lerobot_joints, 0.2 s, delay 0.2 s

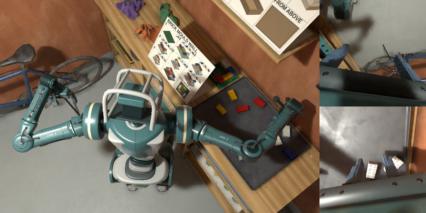R joints 69 122 -71 79 101 -93 101, 125 -714 84, 1 0 -100, 61 -79 1, 46. L joints 90 115 -62 135 110 -109 23, 200 424 117, 0 0 -100, 0 100 0, 110. Torso joints 257. Base. Camera -377 -117 1320, 42 2 -91, 4 -100 0
{"right_j1.pos": 68.7, "right_j2.pos": 122.4, "right_j3.pos": -70.9, "right_j4.pos": 78.9, "right_j5.pos": 100.8, "right_j6.pos": -92.7, "right_j7.pos": 100.8, "right_grip.pos": 42, "left_j1.pos": 89.7, "left_j2.pos": 115.4, "left_j3.pos": -62.3, "left_j4.pos": 135.0, "left_j5.pos": 110.2, "left_j6.pos": -108.7, "left_j7.pos": 23.0, "left_grip.pos": 100, "t1.pos": 256.7, "forward.pos": 0.0, "left.pos": 0.0, "turn_left.pos": 0.0}

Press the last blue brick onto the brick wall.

{"right_j1.pos": 70.6, "right_j2.pos": 125.2, "right_j3.pos": -75.7, "right_j4.pos": 64.1, "right_j5.pos": 100.7, "right_j6.pos": -92.5, "right_j7.pos": 81.9, "right_grip.pos": 42, "left_j1.pos": 89.7, "left_j2.pos": 115.5, "left_j3.pos": -62.3, "left_j4.pos": 135.0, "left_j5.pos": 110.2, "left_j6.pos": -108.7, "left_j7.pos": 23.0, "left_grip.pos": 100, "t1.pos": 256.7, "forward.pos": 0.0, "left.pos": 0.0, "turn_left.pos": 0.0}
